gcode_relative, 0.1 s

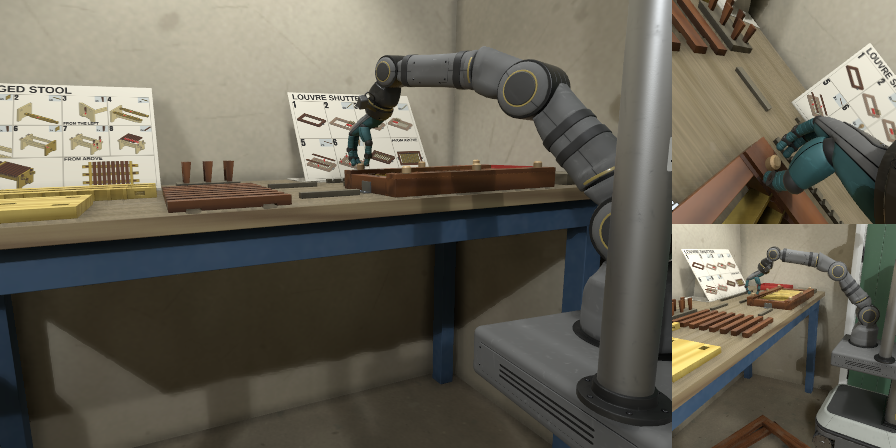R 599 212 864, 0 0 -100, 97 26 0, 31, tips 13 18 104, 18 61 105, 3 61 105. Base. Camera -389 582 893, 94 -29 -17, -30 -95 -2

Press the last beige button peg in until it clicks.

G91 G1 X0.0 Y-1.5 Z4.9 A0.0 B0.0 C0.0 S31.1
